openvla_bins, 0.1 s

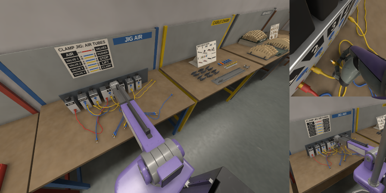R -284 36 1066, -53 67 52, 73 5 68, 0, tips 18 37 105, 20 58 105, 7 33 70, -8 29 64, -17 31 57. Base. Camera 838, 0 -68 -73

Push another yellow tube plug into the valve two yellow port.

126 125 130 125 127 125 1 128 128 128 128 128 128 128 128 128 128 128 128 128 128 128 128 128 128
